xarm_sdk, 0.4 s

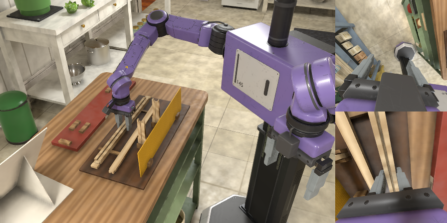R 478 -337 34, 0 0 -100, 61 -79 0, 32. L 423 407 403, 0 0 -100, 0 -100 0, 94. Base. Camera 854 673 899, -40 -69 -60, -86 51 -2
right.set_servo_cartesian([477.6, -337.1, 34.1, -179.9, -0.2, 37.3])
right.set_gripper_position(292)
left.set_servo_cartesian([422.8, 407.2, 403.1, 180.0, 0.0, 0.0])
left.set_gripper_position(850)
base.move(0.0, 0.0, 0.0)

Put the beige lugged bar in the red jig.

right.set_servo_cartesian([478.0, -343.0, 46.9, -180.0, -0.5, 37.4])
right.set_gripper_position(137)
left.set_servo_cartesian([422.8, 407.4, 403.0, 180.0, 0.0, 0.0])
